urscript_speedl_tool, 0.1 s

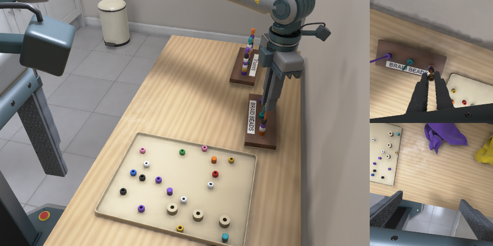R -161 286 171, 0 100 0, -18 0 -98, 128. L 215 523 646, -1 100 0, 21 0 -98, 14. Base. Camera 655, 0 68 74, 100 0 0

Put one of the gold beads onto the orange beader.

speedl(in_tool([0.000, 0.000, 0.000, 0.00, 0.00, 0.00]), a=5) # right
rq_move(0) # right
speedl(in_tool([-0.008, 0.005, 0.091, 0.00, 0.00, 0.00]), a=5) # left
rq_move(254) # left
set_base([0.000, 0.000, 0.00])
